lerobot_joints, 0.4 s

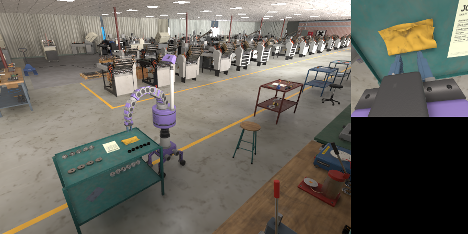R joints -23 19 12 17 -17 18 -72, 622 95 150, 2 -1 -100, 100 -9 2, 34. Torso joints 153. Base. Camera 1516 1916 1256, -61 -67 -43, -74 67 0
{"j1.pos": -22.9, "j2.pos": 18.6, "j3.pos": 11.9, "j4.pos": 17.3, "j5.pos": -17.5, "j6.pos": 17.6, "j7.pos": -71.6, "grip.pos": 36, "t1.pos": 153.5, "forward.pos": 0.0, "left.pos": 0.0, "turn_left.pos": 0.0}

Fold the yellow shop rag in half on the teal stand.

{"j1.pos": -23.3, "j2.pos": 18.7, "j3.pos": 12.7, "j4.pos": 16.8, "j5.pos": -16.7, "j6.pos": 18.4, "j7.pos": -76.4, "grip.pos": 36, "t1.pos": 153.5, "forward.pos": 0.0, "left.pos": 0.0, "turn_left.pos": 0.0}
